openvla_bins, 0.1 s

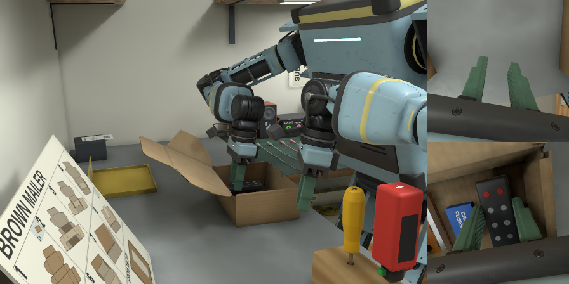R 61 113 1082, -14 97 20, -22 -23 95, 37. L 178 117 783, -15 95 26, 12 -24 96, 27. Base. Camera 1230, -3 -97 -24

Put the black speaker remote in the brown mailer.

128 132 129 128 128 128 75 128 128 128 128 128 128 63 128 128 128
